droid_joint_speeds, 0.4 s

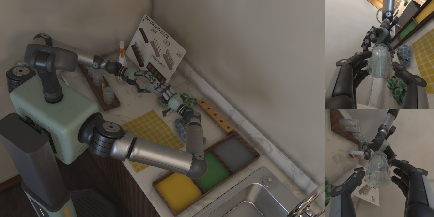R joints 63 67 -90 99 11 50 63, 554 -153 1140, 17 98 5, -17 -2 99, 68, tips 0 -45 145, 23 36 147, 0 41 147, -23 35 147. L joints 77 41 -102 103 8 19 99, 556 -91 1138, 15 -99 -8, -44 1 -90, 53, tips 0 36 145, 23 -27 147, 0 -34 146, -23 -25 146. Torso joints 816. Base. Camera -400 -730 2320, 56 32 -76, 57 -82 8

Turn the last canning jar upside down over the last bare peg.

[0.00, 0.00, 0.00, 0.00, 0.00, 0.00, 0.00, 0.36, 0.000, 0.006, 0.000, 0.000, 0.011, 0.000, 0.000, 0.006, 0.000, 0.000, 0.011, 0.000, 0.00, 0.00, 0.00, 0.00, 0.00, 0.00, 0.00, 0.70, 0.000, 0.000, 0.000, 0.000, 0.000, 0.000, 0.000, 0.000, 0.000, 0.000, 0.000, 0.000, 0.000, 0.000, 0.000, 0.000]
